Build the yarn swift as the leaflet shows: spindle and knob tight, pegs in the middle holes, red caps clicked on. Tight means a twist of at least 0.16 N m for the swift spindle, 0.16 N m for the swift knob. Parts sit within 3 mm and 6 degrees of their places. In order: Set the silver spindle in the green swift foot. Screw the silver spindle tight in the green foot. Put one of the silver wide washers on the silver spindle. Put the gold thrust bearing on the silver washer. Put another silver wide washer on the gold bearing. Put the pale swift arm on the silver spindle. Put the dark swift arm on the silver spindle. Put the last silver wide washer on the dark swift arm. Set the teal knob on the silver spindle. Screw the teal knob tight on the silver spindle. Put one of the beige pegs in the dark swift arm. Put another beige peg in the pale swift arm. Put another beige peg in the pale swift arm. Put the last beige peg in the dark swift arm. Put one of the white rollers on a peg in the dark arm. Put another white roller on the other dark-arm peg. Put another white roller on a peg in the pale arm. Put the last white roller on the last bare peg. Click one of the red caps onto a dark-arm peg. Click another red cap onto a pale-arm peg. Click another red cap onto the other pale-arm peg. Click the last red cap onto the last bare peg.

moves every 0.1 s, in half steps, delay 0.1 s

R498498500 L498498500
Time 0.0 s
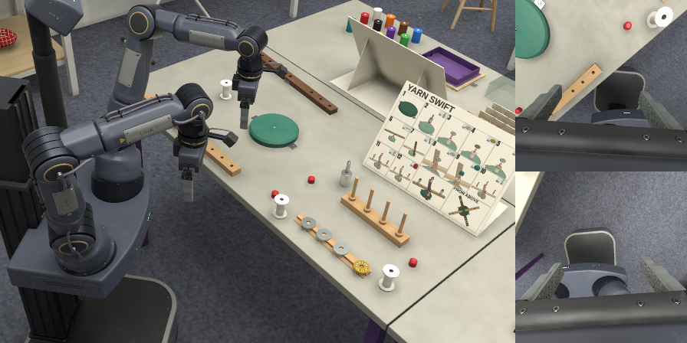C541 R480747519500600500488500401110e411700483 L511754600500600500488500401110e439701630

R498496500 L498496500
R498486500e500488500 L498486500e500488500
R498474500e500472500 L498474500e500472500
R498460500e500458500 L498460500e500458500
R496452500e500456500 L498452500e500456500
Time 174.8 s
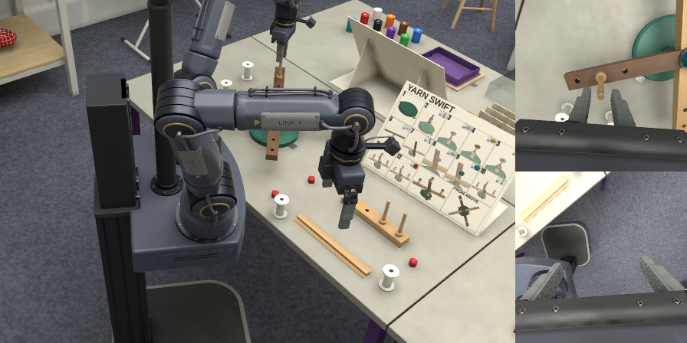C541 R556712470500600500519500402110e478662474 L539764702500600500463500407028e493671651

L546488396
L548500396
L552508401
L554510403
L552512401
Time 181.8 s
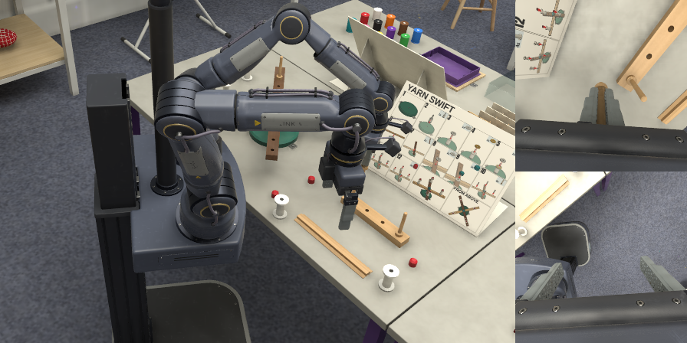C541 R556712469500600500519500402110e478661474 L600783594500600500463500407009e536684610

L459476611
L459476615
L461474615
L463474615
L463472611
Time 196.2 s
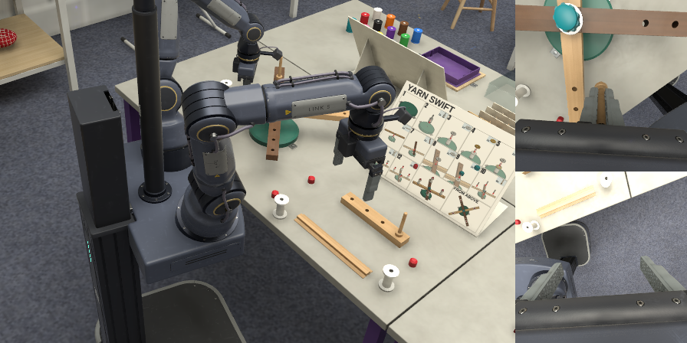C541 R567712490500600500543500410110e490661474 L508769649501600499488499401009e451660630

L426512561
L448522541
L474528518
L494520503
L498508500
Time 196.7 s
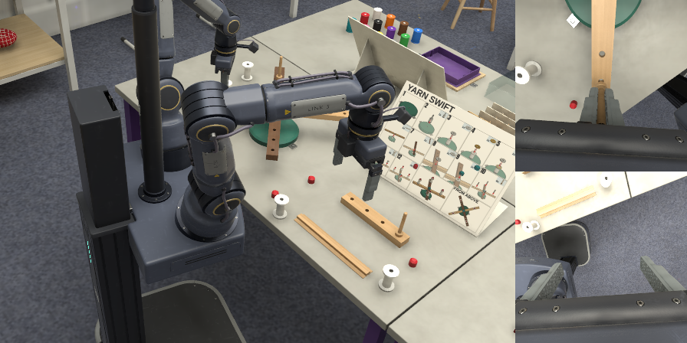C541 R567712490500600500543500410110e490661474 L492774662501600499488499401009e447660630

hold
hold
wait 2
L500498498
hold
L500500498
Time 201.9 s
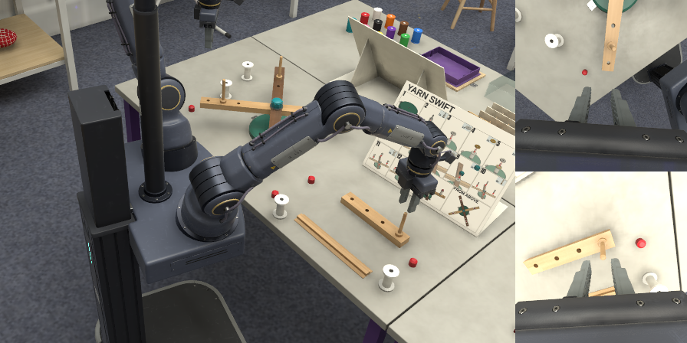C541 R622780543500600501543501410028e558684516 L479737668500600500495500400028e422661616

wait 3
R498498498
hold
hold
R502518496
R505540494498500500500
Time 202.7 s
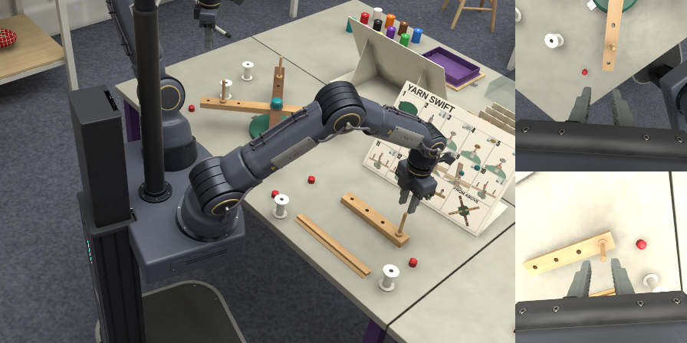C541 R622782543500600501543501410028e558684516 L479737668500600500495500400028e422661616

R507556495
R504558496
R502560496
R500560496
R500548498
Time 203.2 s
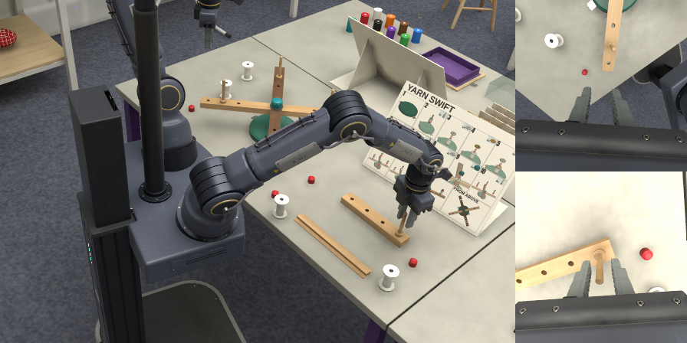C541 R623795542500600500543500410028e563691518 L479737668500600500495500400028e422661616

R500530500
R498514498
hold
hold
R498498500500500500472
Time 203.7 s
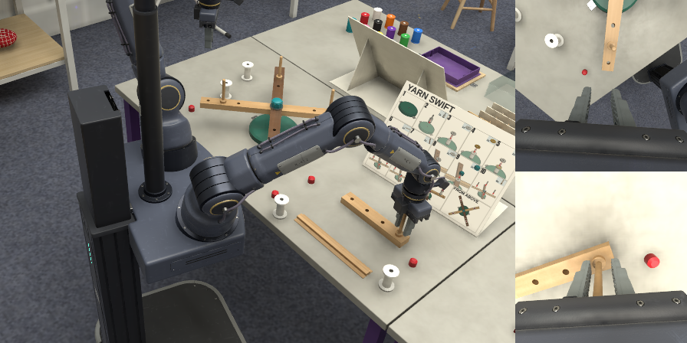C541 R623801541500600500543500410028e565695519 L479737668500600500495500400028e422661616

hold
hold
hold
hold
hold
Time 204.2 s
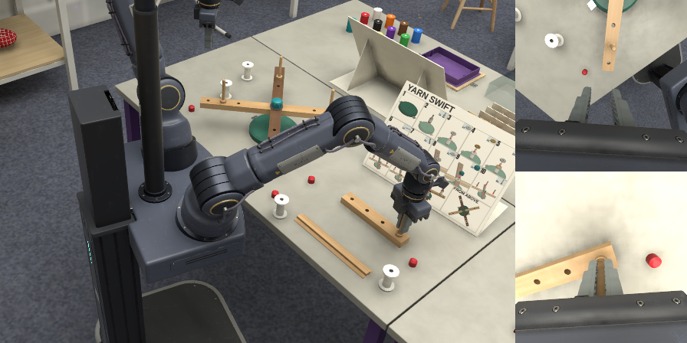C541 R623801542500600500543500410009e566695519 L479737668500600500495500400028e422661616

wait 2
R501482494
R498466496
R492452499
R479452510
R454456536
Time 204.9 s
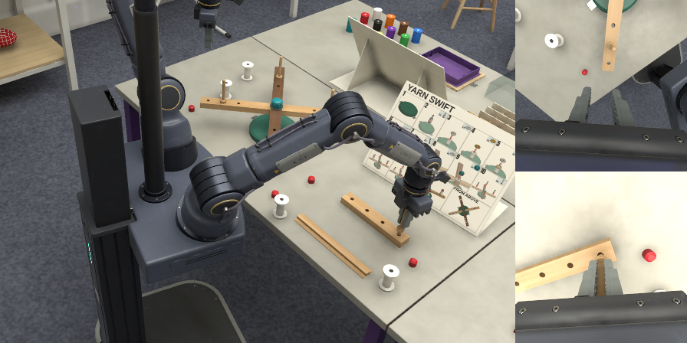C541 R622794543501600500543500410009e562689518 L479737668500600500495500400028e422661616

R430466557
R417472570
R413476572
R413480570
R411482572
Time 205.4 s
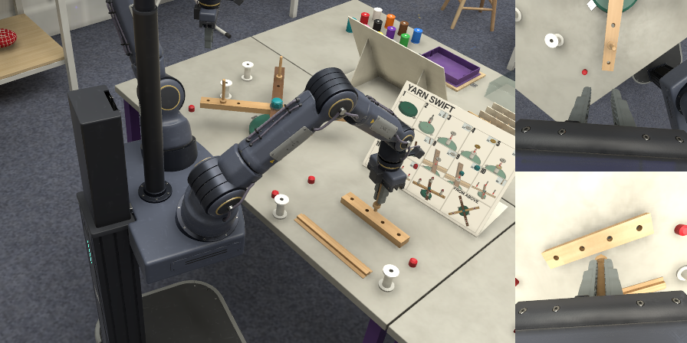C541 R604787558501600500543499410009e554681523 L479737668500600500495500400028e422661616

R410480574
R411478570
R411478570
R411476570
R413474570
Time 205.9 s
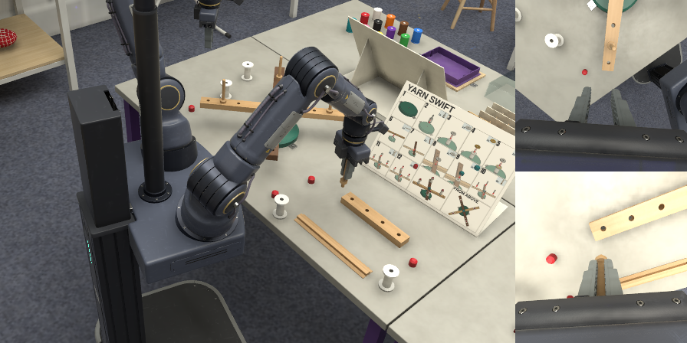C541 R579782578501600500543499410009e540672533 L479737668500600500495500400028e423661616

R415472570
R417472570
R417476570
R415478570
R411478572
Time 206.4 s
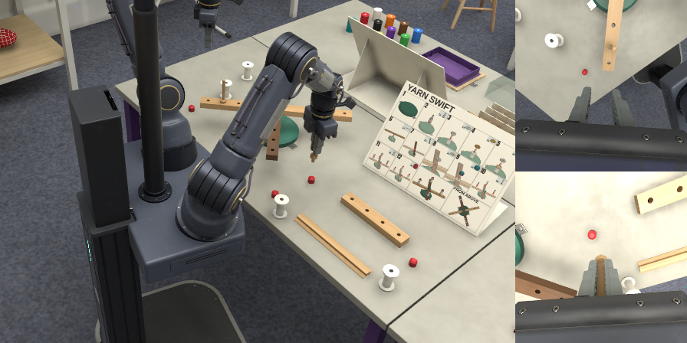C541 R560776595501600500543499410009e532669539 L479737668500600500495500400028e423661616

R409480569
R411482566
R416486562
R428492553
R452506536
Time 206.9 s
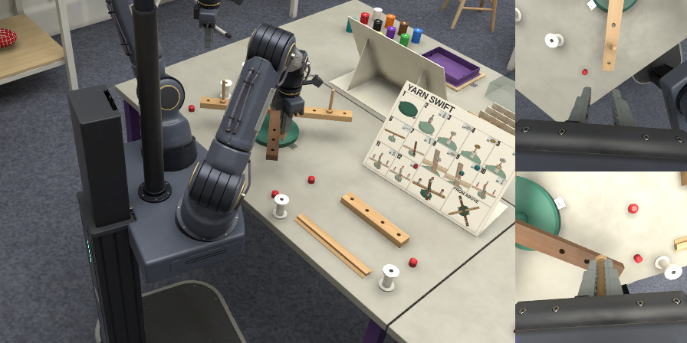C541 R538772612501600500543499410009e521669549 L479737668500600500495500400028e423661616

R478518516
R496516502
R500506498
hold
hold
hold
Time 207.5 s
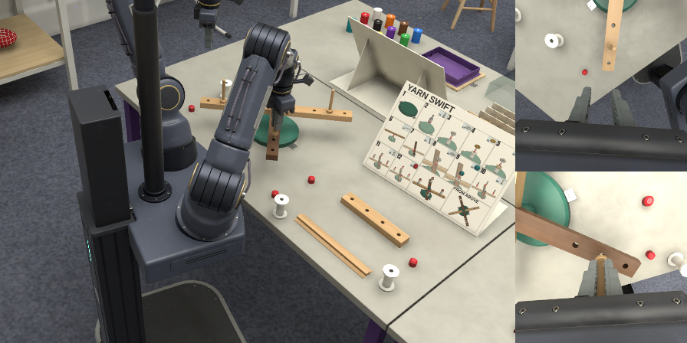C541 R534775616500600500543500410009e518671553 L479737668500600500495500400028e423661616

hold
R499498494
hold
hold
R500500498
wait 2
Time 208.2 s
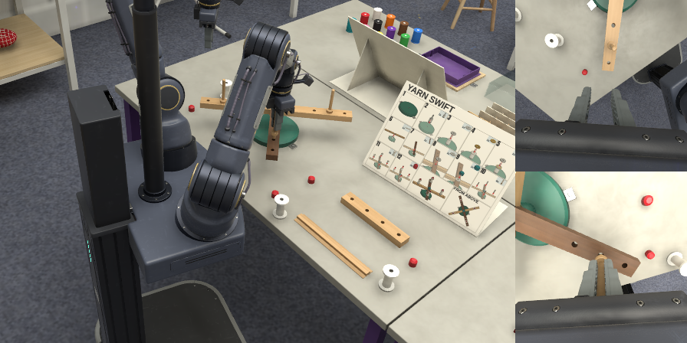C541 R534775616500600500543500410009e518671553 L479737668500600500495500400028e423661616

R498498498
R498500500502500500500
R498506500
R500512498
R500516496
R500518496
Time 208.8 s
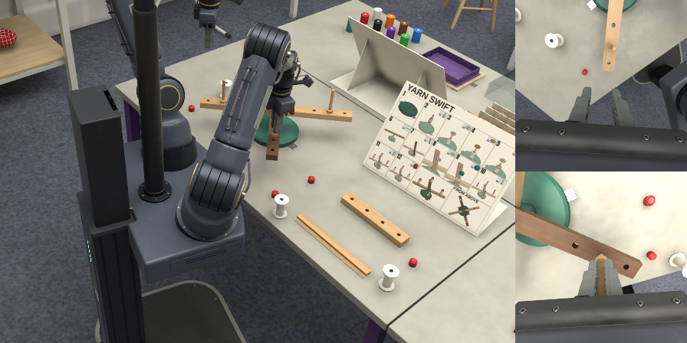C541 R534776616500600501543500410009e519671554 L479737668500600500495500400028e423661616

R500520496
R498518498
R498510498
hold
hold
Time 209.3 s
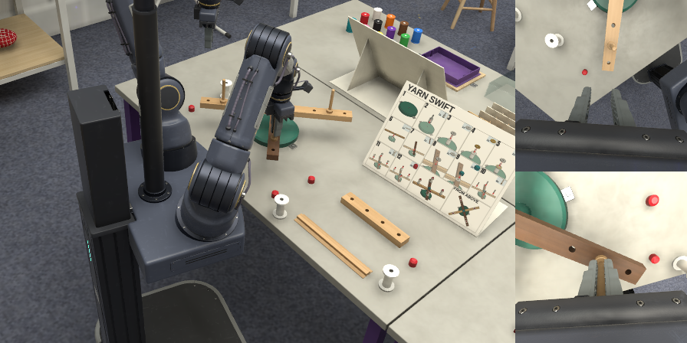C541 R534781616500600500543500410009e519673556 L479737668500600500495500400028e423661616

hold
R498498496500500500519
hold
hold
hold
hold
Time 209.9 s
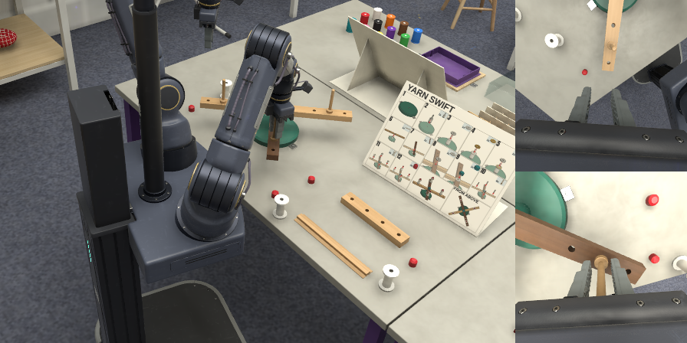C541 R534781616500600500543500410028e519673556 L479737668500600500495500400028e423661616

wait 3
R498476498
R498448498
R500418498
R505406492500500500530
R521410468
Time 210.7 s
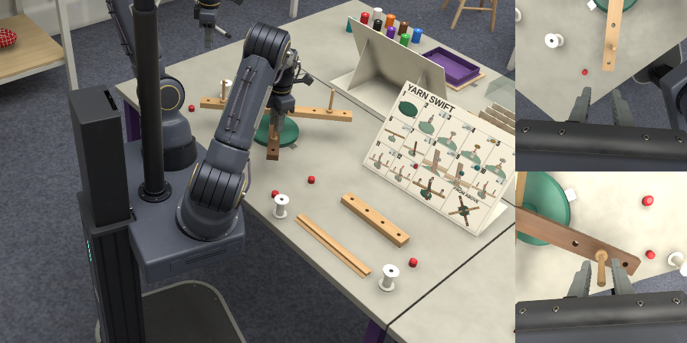C541 R534772616500600500543500410028e518670552 L479737668500600500495500400028e423661616

R536436439
R551470413
R558498399
R561516393
R558522399
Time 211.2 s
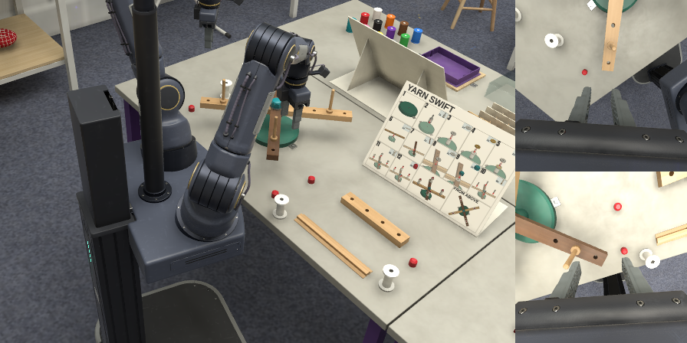C541 R545759598500600501543501410058e521662532 L479737668500600500495500400028e423661616

R560526399
R557526405
R560526403
R559526405
R557526405
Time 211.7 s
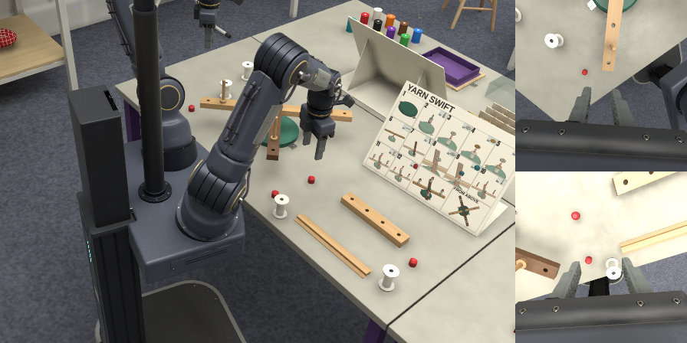C541 R561766573500600501544501410058e526661519 L479737668500600500495500400028e423661617

R560528403
R560530403
R560532403
R560532403
R560530403
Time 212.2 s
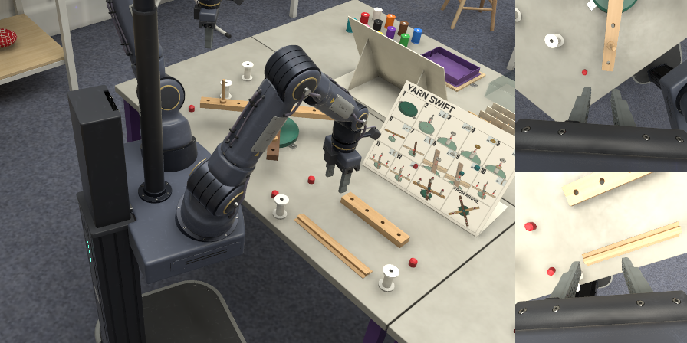C541 R576774549500600501544501410058e532663510 L479737668500600500495500400028e423661616

R559528407
R557528405
R560528403
R561528406
R561528408
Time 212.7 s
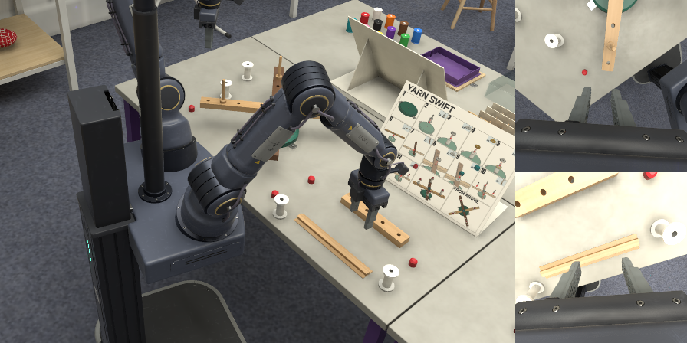C541 R592782525500600501544501410058e541669503 L479737668500600500495500400028e423661616

R561530406
R557530411
R552530419
R534534445 L498500500
R517534472
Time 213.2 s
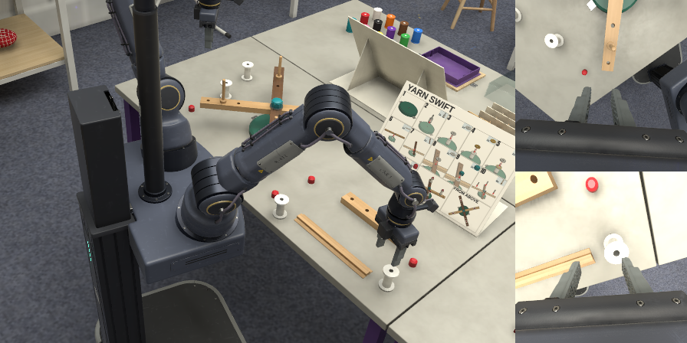C541 R606789504500600501544501410058e550676498 L479737668500600500495500400028e423661616

R505524492
R500508498
hold
hold
hold
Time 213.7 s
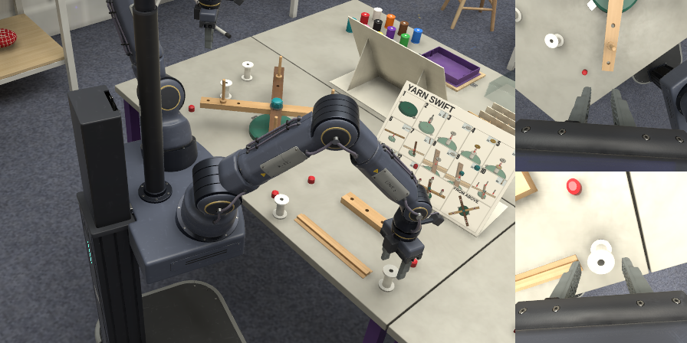C541 R608794500500600500543500410058e553680497 L479737668500600500495500400028e423661616

hold
R498498502
hold
R498498502
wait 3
R498514498
R496528496
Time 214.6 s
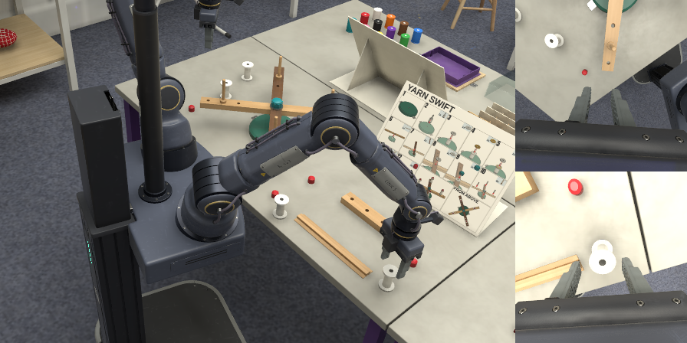C541 R608794501500600500543500410058e553679497 L479737668500600500495500400028e423661616

R496534496
R498524498
R500512498
hold
hold
